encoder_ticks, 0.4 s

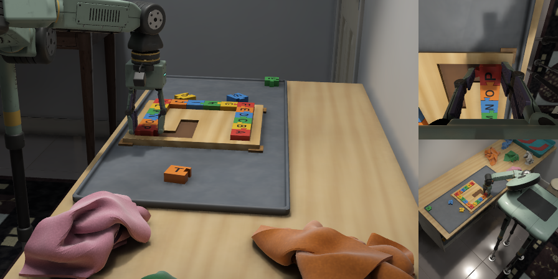R joints 87 109 -82 139 -71 81 141, 526 -78 44, 0 0 -100, -100 -1 0, 51. Torso joints 555. Base. Camera 826 -1457 517, -11 93 -34, 99 12 1
3040,3293,1114,3628,1236,2966,3650,51,555,0,0,2048

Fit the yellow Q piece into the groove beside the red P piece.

3040,3293,1114,3628,1236,2966,3650,63,555,0,0,2048
